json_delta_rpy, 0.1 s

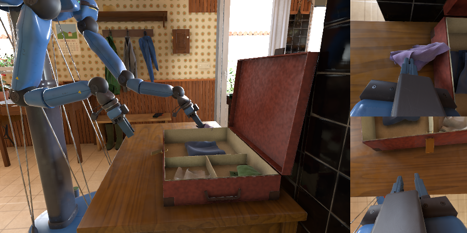R 354 -230 128, 47 5 -88, 11 -99 0, 32. L 704 33 71, 56 -11 -82, -20 -98 -1, 2. Base. Camera 505 -1019 388, 5 97 -24, 100 -6 -2

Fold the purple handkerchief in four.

{"left": {"position": {"x": -3.2, "y": 4.0, "z": 13.8}, "rotation": {"roll": -0.1, "pitch": -0.5, "yaw": 0.5}, "grip": 0.06}}
